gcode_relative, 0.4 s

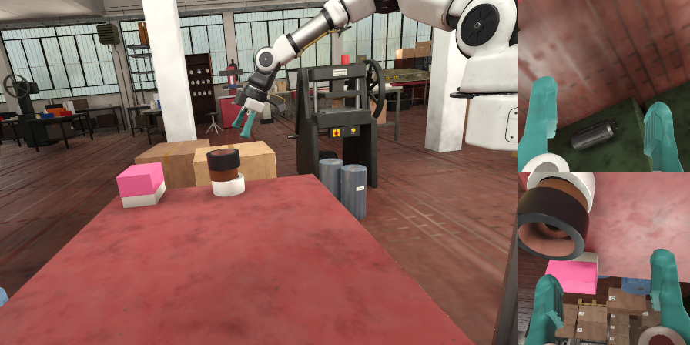R 120 -727 210, 28 -38 -88, 50 84 -20, 72. L 509 -14 317, 0 0 -100, 0 100 0, 72. Camera 708 -163 325, -72 -63 -29, -64 77 -9

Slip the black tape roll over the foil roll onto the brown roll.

T1 G91 G1 X-0.4 Y2.3 Z2.0
T2 G91 G1 X0.1 Y-0.5 Z-0.1
